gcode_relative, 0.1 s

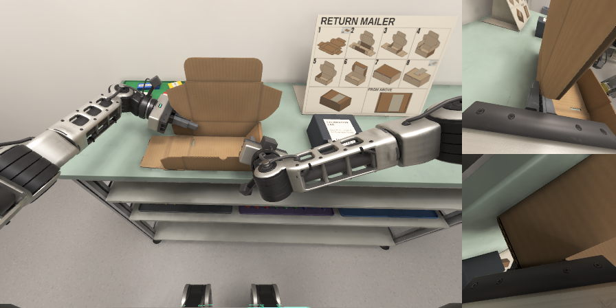R 474 -80 44, 88 -1 -47, 15 95 26, 32. L 542 114 50, -7 -91 -41, -100 6 3, 3. Base. Head 0 52. Camera 115 0 444, 62 0 -78, 0 -100 0

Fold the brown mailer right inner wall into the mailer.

T1 G91 G1 X0.2 Y-1.4 Z-0.8 A-1.7 B2.1 C0.8 S29.0
T2 G91 G1 X-0.4 Y-0.4 Z-0.2 A0.4 B0.3 C-0.1 S0.0
